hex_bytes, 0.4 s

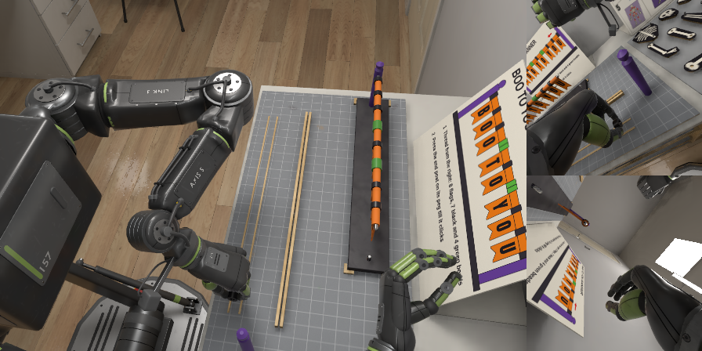R 220 606 256, 91 -12 40, -42 -27 87, 6, tips 15 36 124, 21 58 125, 4 58 125, -13 58 122, -28 60 109. L -116 788 300, 0 100 0, -99 0 16, 5, tips 15 -33 124, 15 -62 125, 7 -45 63, -10 -42 56, -21 -42 51. Base. Camera 844, -6 81 59, 100 7 0

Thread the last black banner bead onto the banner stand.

7FD8027FC800800800EE880080080080080080080080080080080080080080080078372152E800800800FFF8008008008008008008008008007FC7F07F9800800800800800800
